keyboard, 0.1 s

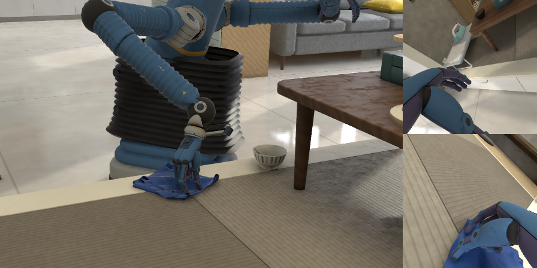R -7 729 1650, 13 99 -5, -59 4 -80, 24, tips 16 13 144, 15 70 142, 6 34 80, -9 31 70. L 551 322 2447, 0 100 0, -94 0 33, 116, tips 15 27 139, 23 -111 142, 6 -111 142, -10 -112 137. Camera 749, 1 32 95, 100 -2 0

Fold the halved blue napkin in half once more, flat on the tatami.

R> f1
